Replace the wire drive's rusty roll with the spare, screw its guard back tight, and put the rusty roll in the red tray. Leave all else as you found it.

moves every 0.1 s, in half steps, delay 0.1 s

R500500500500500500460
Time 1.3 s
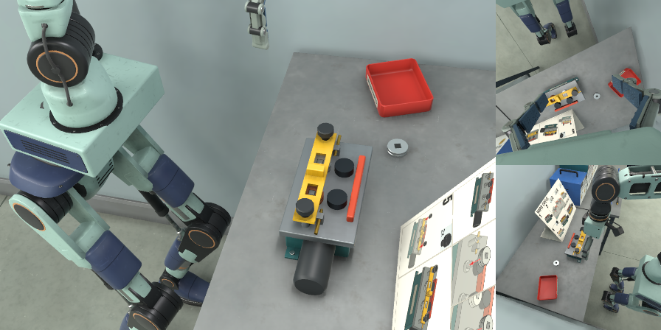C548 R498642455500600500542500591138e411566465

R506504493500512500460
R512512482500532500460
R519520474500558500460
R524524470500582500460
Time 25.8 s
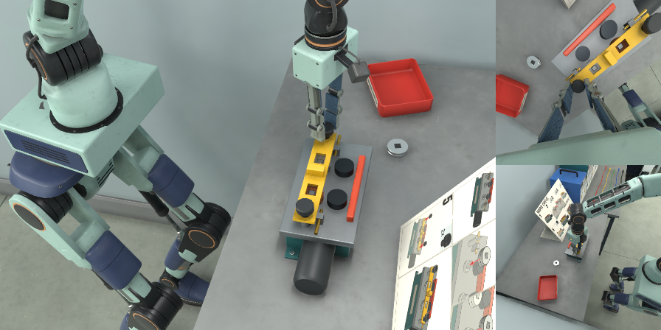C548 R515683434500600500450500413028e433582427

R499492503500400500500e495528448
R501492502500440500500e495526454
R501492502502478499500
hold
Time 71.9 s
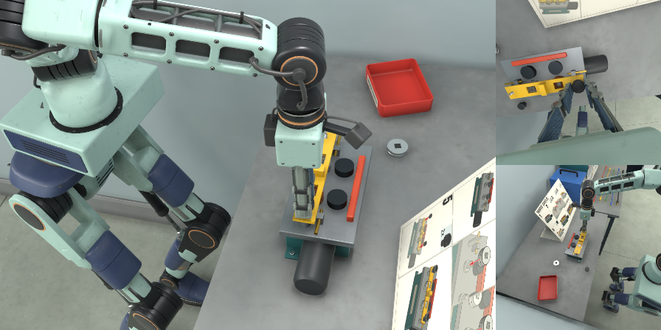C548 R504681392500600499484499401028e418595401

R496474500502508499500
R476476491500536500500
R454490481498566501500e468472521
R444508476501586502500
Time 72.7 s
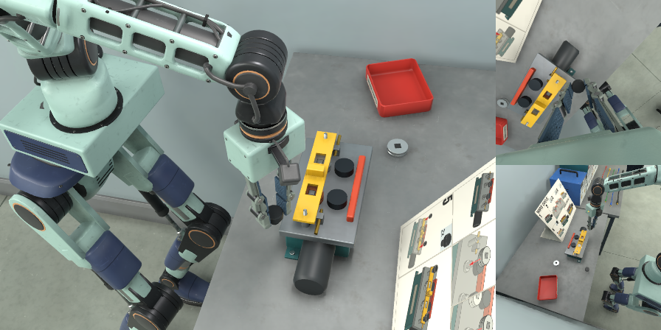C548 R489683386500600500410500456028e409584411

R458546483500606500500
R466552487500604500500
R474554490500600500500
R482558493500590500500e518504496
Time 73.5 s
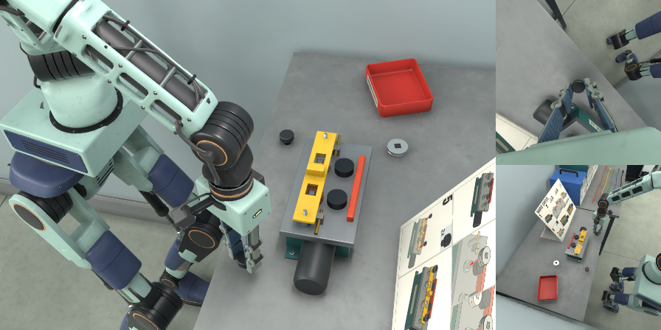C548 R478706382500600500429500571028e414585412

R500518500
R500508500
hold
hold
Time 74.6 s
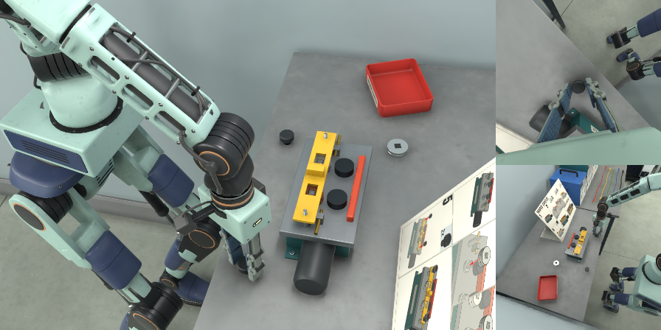C548 R478709382500600500429500571041e415585411

hold
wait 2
R500482500
R503460501500502500492
R508436508500514500500
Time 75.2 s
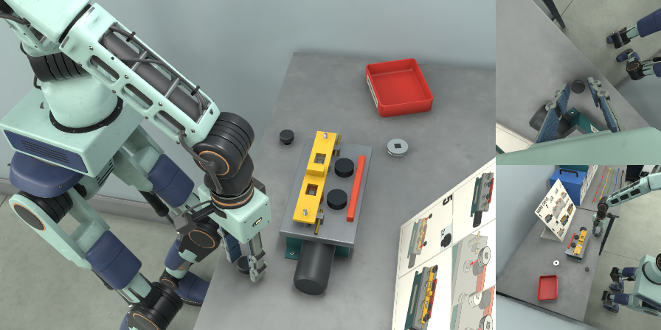C548 R478706382500600500430500571045e414584413

R519418518500530500500
R535418535500546500500
R550428550502558499500
R561444561503562501500
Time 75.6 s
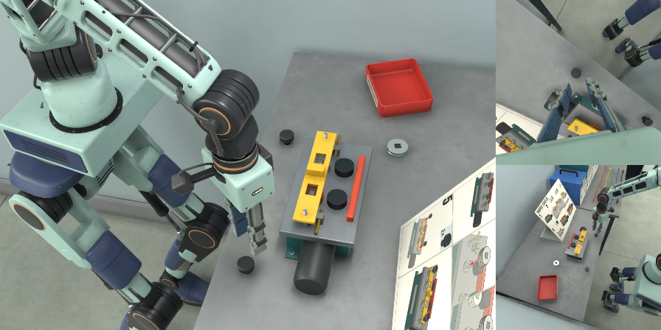C548 R484689388500600499451501587037e415577424

R567454564501564502500
R572462569500566500500
R572468571500564500500
R566472567500554500500
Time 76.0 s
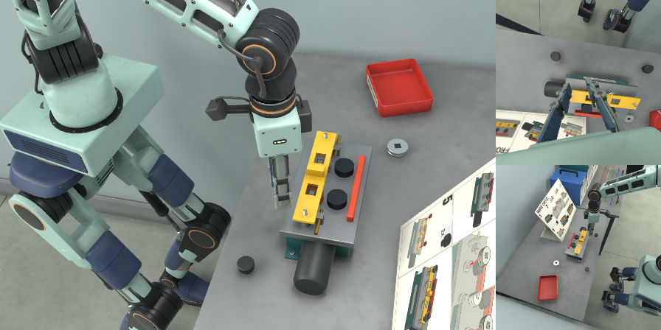C548 R498679402500600500498500600037e424576431

R561480561502544499500
R540498541502526499500e522508499
R519514518500510500500
R506512504
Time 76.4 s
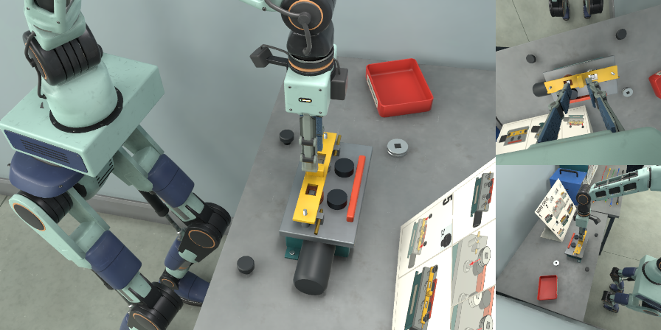C548 R509677413499600500525500597037e430578432

hold
hold
hold
hold
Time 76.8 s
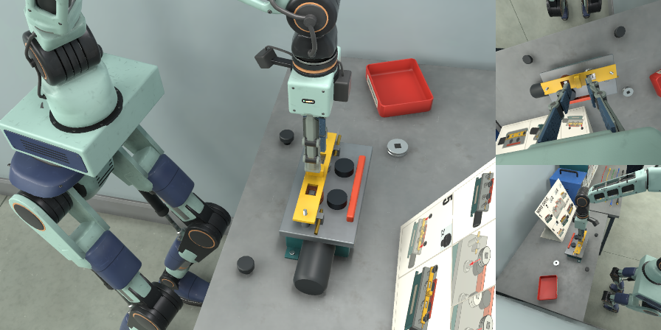C548 R510678413499600500525500597037e430578432

R499512498
R499524498
R499530498500502500500
R500528500
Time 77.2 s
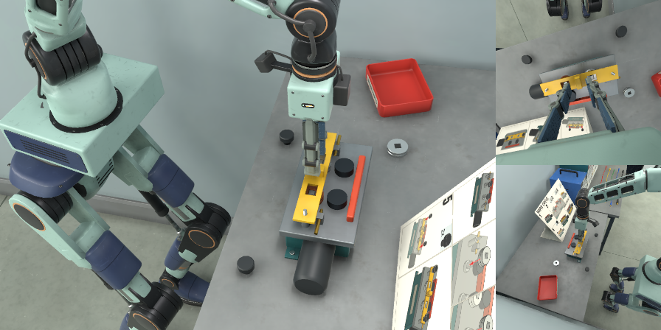C548 R510681413499600500525500597037e431579431

R500522500
R500516500
R500508500
hold
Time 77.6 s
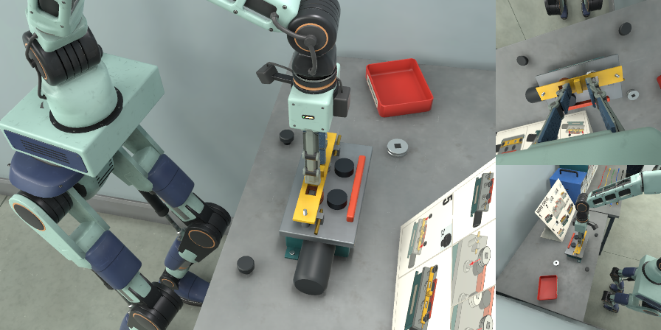C548 R510686413499600500526500597037e432579430

hold
R500500500500500500464
hold
hold
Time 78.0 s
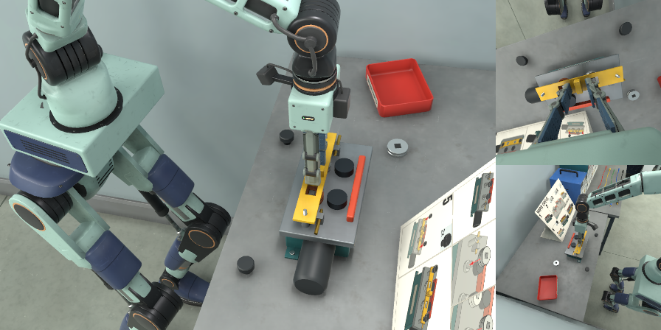C548 R510686413499600500526500597025e432579430

hold
hold
hold
hold
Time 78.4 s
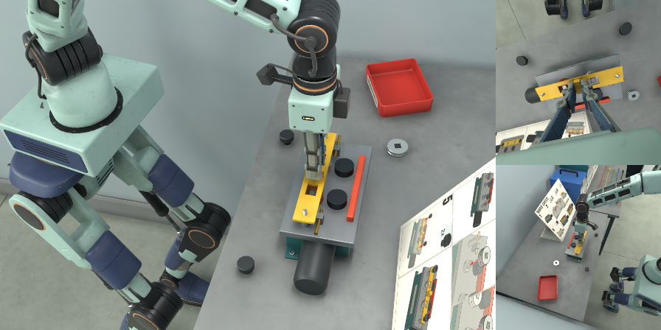C548 R510686413499600500526500597014e432579430

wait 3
R500488500
R498474501
R492462501
R478462505
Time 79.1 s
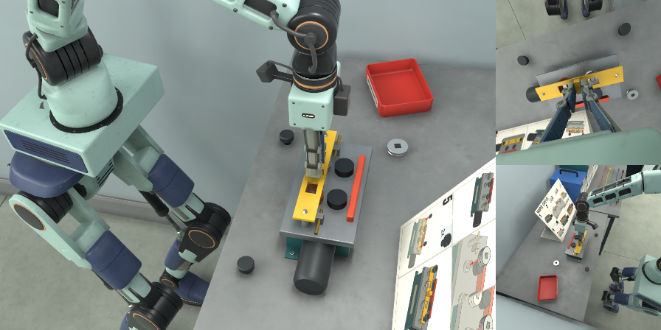C548 R510683413500600500526500597014e430578432

R447492514
R424530520
R422560521
R432576519
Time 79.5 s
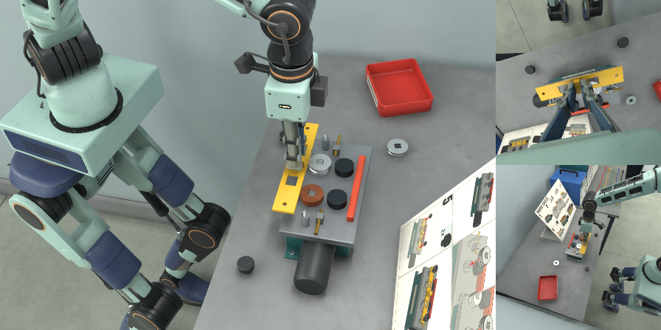C548 R497685416500600499526501597014e422573438

R455586513
R473590508
R488570503
R495544502
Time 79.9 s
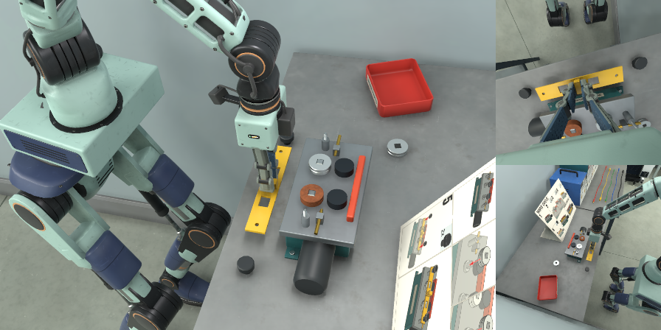C548 R488704419499600500526500597014e426576434

R498526501e509512481
R500516500e504508485
Re502504495
hold
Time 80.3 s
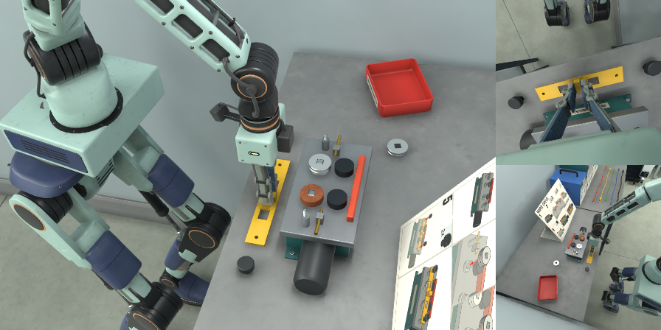C548 R488709419499600500526501597014e427577431

R500500500
hold
R500502500502500499519
hold
hold
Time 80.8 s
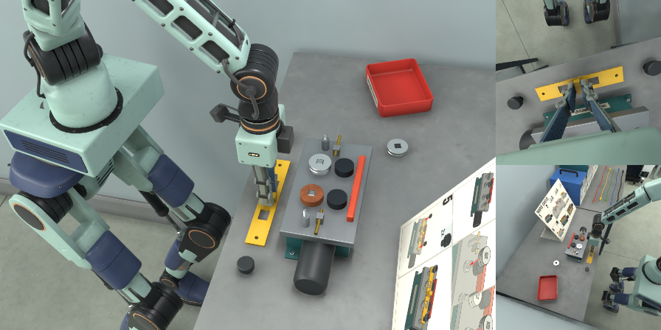C548 R488710419500600500526500597023e427578431

hold
hold
hold
R500480500
R502458499500500500515
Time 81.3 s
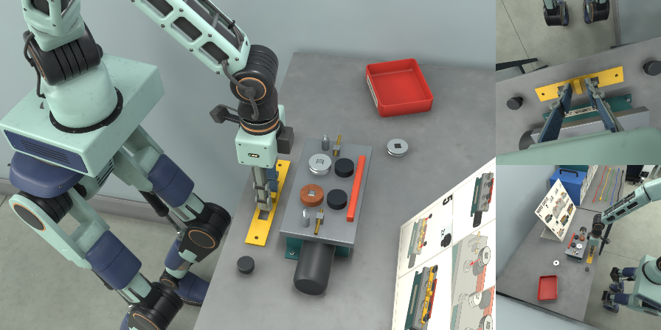C548 R488709419500600501526500597033e426577431

R510432493
R523414483
R543416468
R561426454
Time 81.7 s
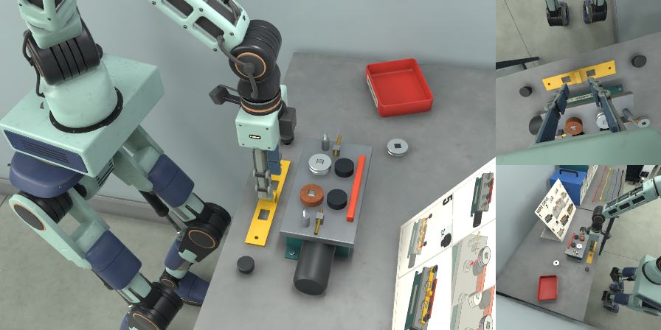C548 R490696417500600500526500597048e422574436

R568444446
R567462449
R548490464
R524510481497500499500
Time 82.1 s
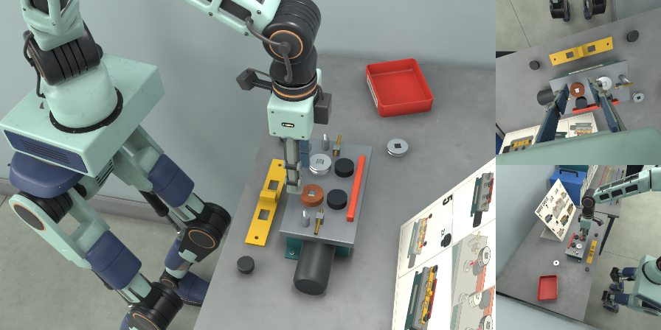C548 R506682406500600501526499597048e429579429

R508512492
hold
hold
hold
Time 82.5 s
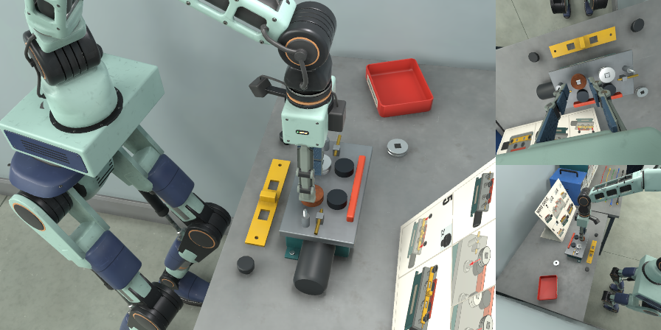C548 R507684404500600500526500597048e430580428

hold
R501512502
R501522502
R500528500
R500526500
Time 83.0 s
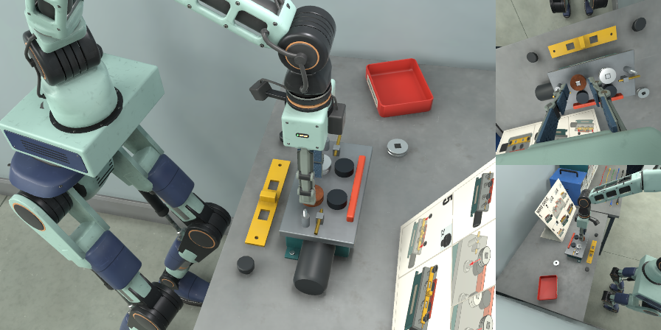C548 R507687405500600500526500597048e431581427

R500522500
R500516500
R500508500
R500502500
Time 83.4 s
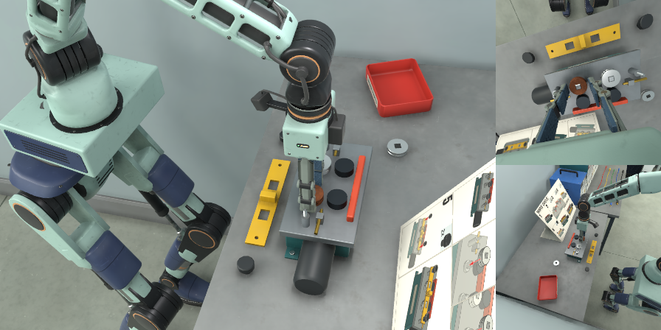C548 R507691405500600500526500597048e432582426

hold
R500500500500500500460
R500500500500500500460
R500500500500500500460
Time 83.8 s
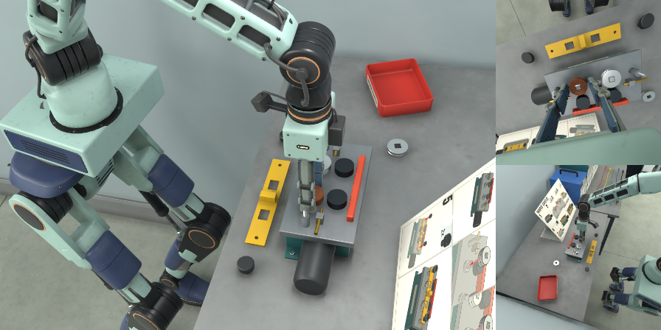C548 R507692405500600500526500597040e432582426

R500500500500500500460
hold
hold
hold
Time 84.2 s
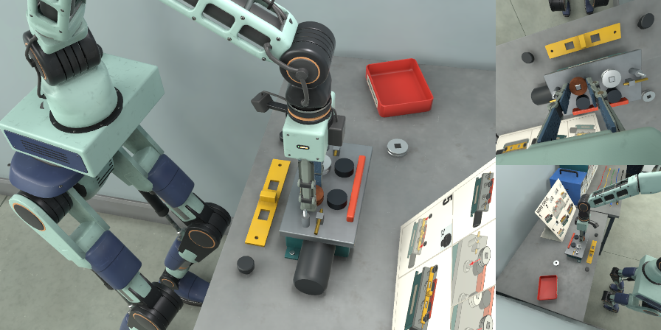C548 R507692405500600500526500597039e432582426

hold
R500488500
R501474502
R502460505500498500500
R509454516
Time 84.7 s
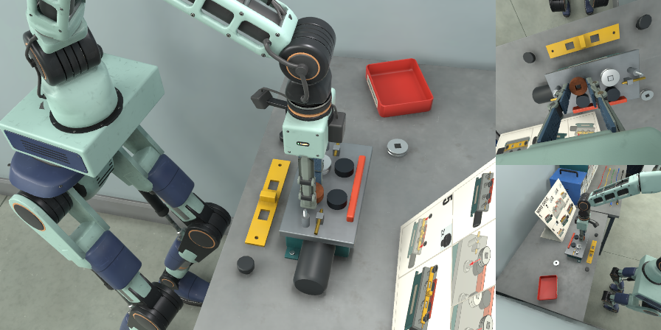C548 R507688405500600500526500597039e431580428

R526458545500496500500
R541466574e516498517
R550484589500496500500
R554500594500496500500
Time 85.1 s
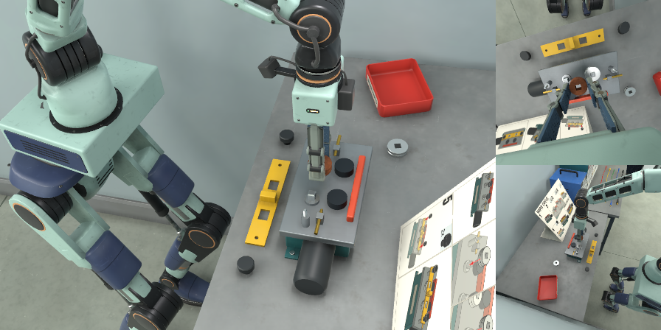C548 R514679416500600499523501597039e434579432

R556510598500496500500
R556512598502496499500
R552514595502494499500
R552514595
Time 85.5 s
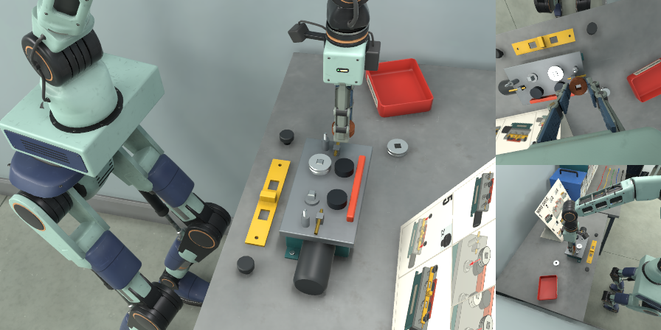C548 R526682438499600500520500598039e445584437

R553516597499496498500
R552516593501496497500
R552514595501496497500
R552514595502496499500e556540532
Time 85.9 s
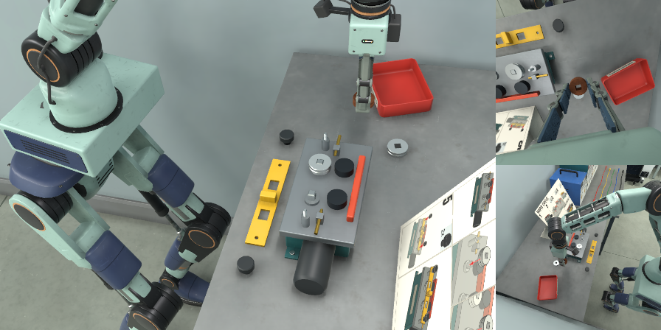C548 R538685459500600500517500599039e457590445

R553518597502494499500e558548538
R553524592e555550546
R548534586499496498500e551550547
R539540570499496498500
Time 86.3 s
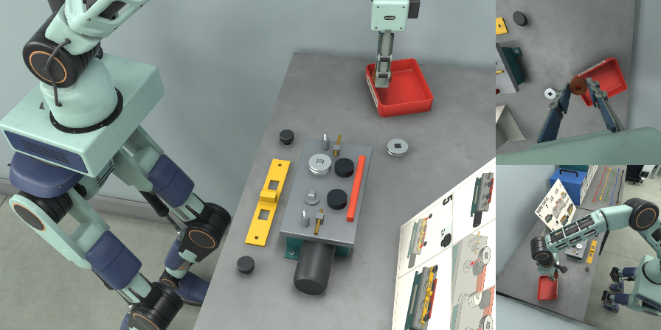C548 R549690480499600500514500599039e470602454

R524542544
R508534514501498497500
R500518500
hold
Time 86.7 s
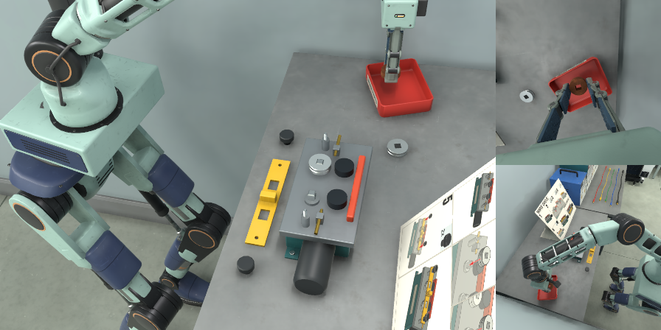C548 R553698488500600500512500599039e474607458

R500498500
hold
hold
hold
R500512500
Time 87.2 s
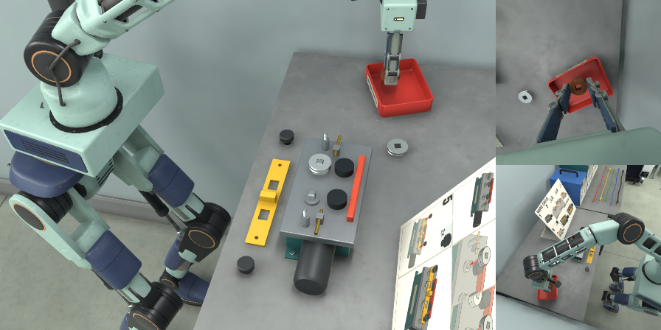C548 R553698488500600500512500599039e474607458

R500526500500498500500
R500538500
R500540500500498500500
R500532500
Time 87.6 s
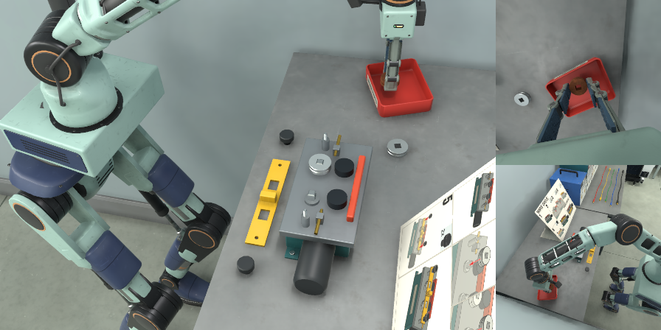C548 R554705488500600500511500599039e475609458

R500520500
R500516500
R500512500
R500506500
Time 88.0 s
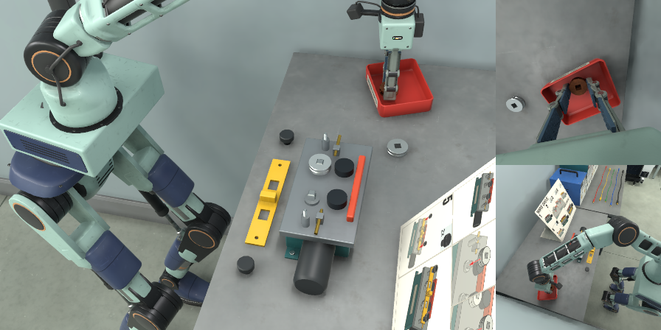C548 R554710488500600500510500599039e476611458

hold
hold
R499504498500500500514
R499504498500500500513
hold
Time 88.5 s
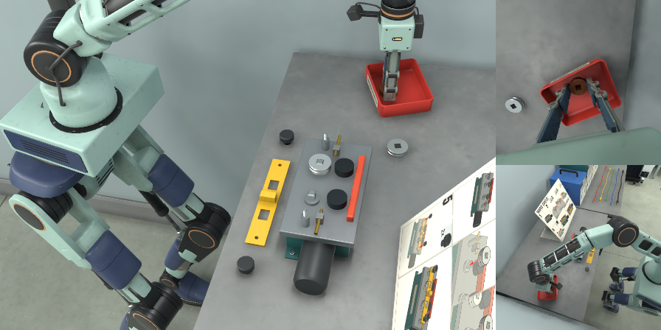C548 R553710488500600500510500599043e476611458

hold
hold
hold
R501484502
R500466500
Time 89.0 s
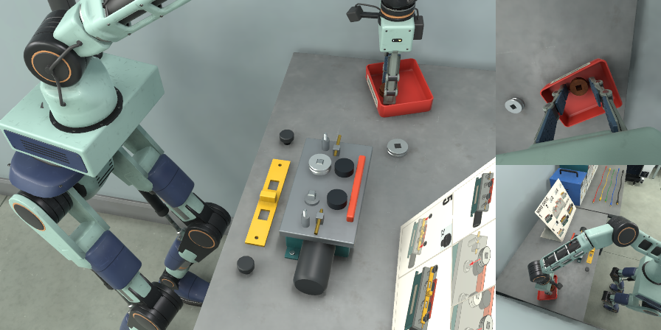C548 R553710488500600500510500599052e476610458

R500442496500498500500
R500430485500496500503
R498444455500494500500
R495472424500492500500e483486455
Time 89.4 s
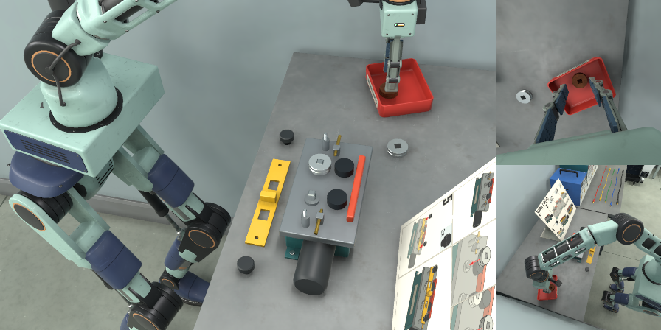C548 R554697485501600500508500600055e472605456

R496498406501492502500e487496445
R497510403501494502500e488500448
R495518404500494500500e490502452
R493520405498494501500e489506455
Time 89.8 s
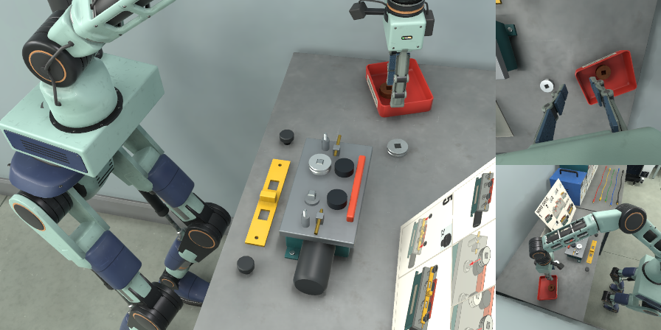C548 R553697465500600500503500600055e469604444

R494520411498494501500
R495522424500494500500
R498524455500496500500
R499522483
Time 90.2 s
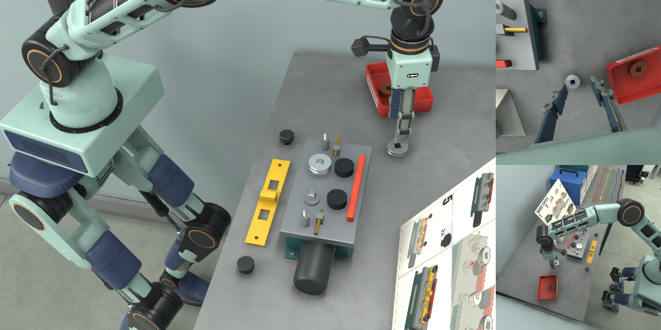C548 R551701447500600501498499600055e468606436

R501514497498498501500
hold
hold
hold
